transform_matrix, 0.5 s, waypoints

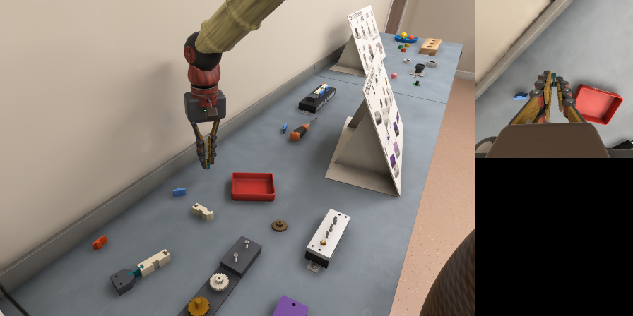R 693 -320 66, 1 0 -100, -85 -52 0, 9. Camera 456 343 537, 19 -81 -56, -97 -24 2
matrix: 0.523 -0.852 0.006 0.693 -0.852 -0.523 -0.002 -0.320 0.005 -0.004 -1.000 0.066; gripper: 0.009

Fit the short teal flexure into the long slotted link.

matrix: 0.319 -0.948 0.008 0.688 -0.948 -0.319 -0.002 -0.257 0.004 -0.007 -1.000 0.109; gripper: 0.000
